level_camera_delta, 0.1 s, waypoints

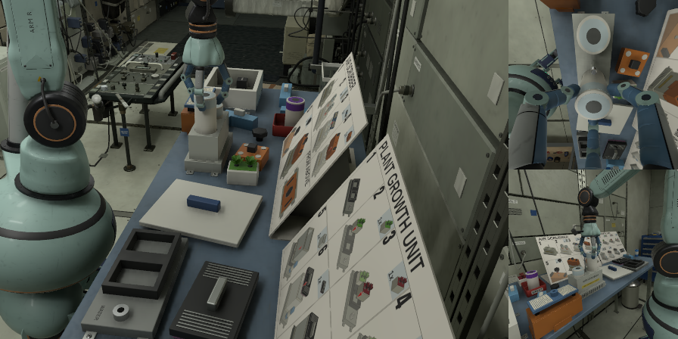R -101 404 991, 0 100 0, 80 -1 -60, 46, tips 0 -30 146, 27 16 146, -26 15 146. Base. Camera 573, 2 51 86, 100 -3 0

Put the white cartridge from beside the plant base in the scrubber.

R500509500500502500485t500517494i477488490m522487490 B500500500
